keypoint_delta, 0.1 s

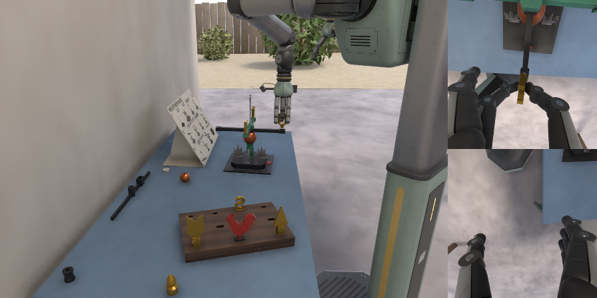R 488 176 1611, 0 100 0, -99 0 16, 126, tips 0 -75 145, 23 74 147, 0 74 147, -23 74 147. L 234 388 1348, -2 100 -9, 19 9 98, 3, tips 0 11 145, 23 -77 145, 0 -10 146, -23 -87 141. Base. Camera 609, -1 36 93, 100 2 0

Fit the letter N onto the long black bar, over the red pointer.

R500500500 L499503501500499494502500503t500484492i500500500m500526486r500498499 B500500500
